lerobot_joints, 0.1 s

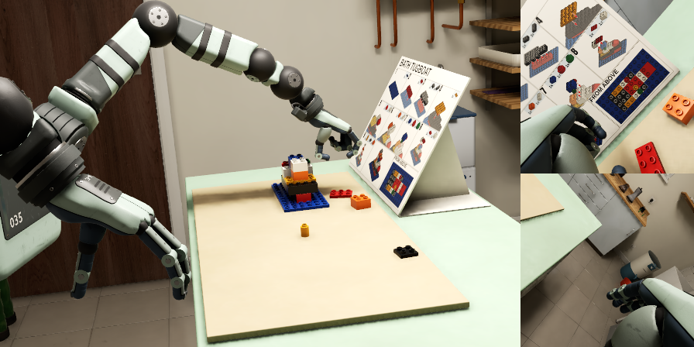R joints 158 69 53 103 77 -15 -68, 464 -371 213, 0 0 -100, 98 21 0, 81, tips 13 -10 103, 18 89 104, 3 89 105, -11 90 102. L joints 146 36 -14 82 9 -17 -23, 553 526 92, 0 -2 -100, -92 -39 0, 23, tips 13 -15 90, 13 -64 91, 5 -37 62, -8 -34 56. Torso joints 602. Base. Camera 748 -957 490, -23 94 -27, 97 22 -8
{"right_j1.pos": 157.7, "right_j2.pos": 68.9, "right_j3.pos": 53.1, "right_j4.pos": 102.8, "right_j5.pos": 76.6, "right_j6.pos": -15.1, "right_j7.pos": -67.8, "right_grip.pos": 100, "right_thumb_x.pos": 12.6, "right_thumb_y.pos": -10.3, "right_thumb_z.pos": 103.3, "right_index_x.pos": 17.7, "right_index_y.pos": 89.0, "right_index_z.pos": 104.3, "right_middle_x.pos": 3.3, "right_middle_y.pos": 89.5, "right_middle_z.pos": 105.3, "right_ring_x.pos": -10.5, "right_ring_y.pos": 89.9, "right_ring_z.pos": 102.2, "left_j1.pos": 146.4, "left_j2.pos": 36.5, "left_j3.pos": -14.4, "left_j4.pos": 81.5, "left_j5.pos": 9.1, "left_j6.pos": -17.2, "left_j7.pos": -22.8, "left_grip.pos": 29, "left_thumb_x.pos": 13.3, "left_thumb_y.pos": -14.6, "left_thumb_z.pos": 90.3, "left_index_x.pos": 13.5, "left_index_y.pos": -63.8, "left_index_z.pos": 91.5, "left_middle_x.pos": 5.4, "left_middle_y.pos": -37.0, "left_middle_z.pos": 62.2, "left_ring_x.pos": -8.2, "left_ring_y.pos": -33.5, "left_ring_z.pos": 55.6, "t1.pos": 602.5, "forward.pos": 0.0, "left.pos": 0.0, "turn_left.pos": 0.0}

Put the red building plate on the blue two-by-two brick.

{"right_j1.pos": 157.7, "right_j2.pos": 68.9, "right_j3.pos": 53.1, "right_j4.pos": 102.8, "right_j5.pos": 76.6, "right_j6.pos": -15.1, "right_j7.pos": -67.8, "right_grip.pos": 100, "right_thumb_x.pos": 12.5, "right_thumb_y.pos": -10.2, "right_thumb_z.pos": 103.3, "right_index_x.pos": 17.8, "right_index_y.pos": 89.0, "right_index_z.pos": 104.3, "right_middle_x.pos": 3.3, "right_middle_y.pos": 89.5, "right_middle_z.pos": 105.3, "right_ring_x.pos": -10.6, "right_ring_y.pos": 89.9, "right_ring_z.pos": 102.2, "left_j1.pos": 142.8, "left_j2.pos": 34.6, "left_j3.pos": -12.0, "left_j4.pos": 81.7, "left_j5.pos": 14.4, "left_j6.pos": -12.9, "left_j7.pos": -14.3, "left_grip.pos": 29, "left_thumb_x.pos": 13.3, "left_thumb_y.pos": -14.6, "left_thumb_z.pos": 90.3, "left_index_x.pos": 13.0, "left_index_y.pos": -63.1, "left_index_z.pos": 91.4, "left_middle_x.pos": 5.4, "left_middle_y.pos": -37.1, "left_middle_z.pos": 62.4, "left_ring_x.pos": -8.2, "left_ring_y.pos": -33.5, "left_ring_z.pos": 55.7, "t1.pos": 602.5, "forward.pos": 0.0, "left.pos": 0.0, "turn_left.pos": 0.0}
